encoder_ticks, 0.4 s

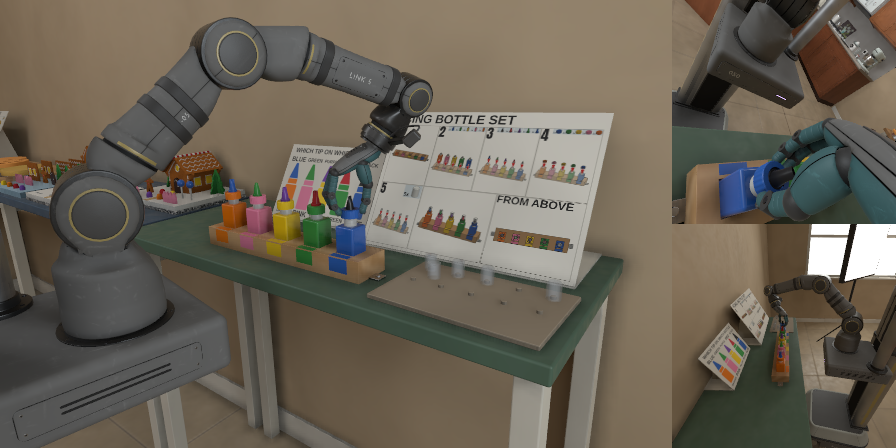R joints 13 39 2 70 15 105 -154, 453 -46 120, 0 0 -100, -80 61 0, 29, tips 13 18 105, 20 59 105, 6 59 105. Torso joints 509. Base. Camera -97 -661 329, 62 74 -28, 76 -65 -4
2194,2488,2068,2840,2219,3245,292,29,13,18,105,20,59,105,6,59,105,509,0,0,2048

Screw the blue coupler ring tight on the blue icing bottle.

2197,2486,2067,2853,2224,3231,303,12,14,35,101,19,53,104,6,53,103,509,0,0,2048
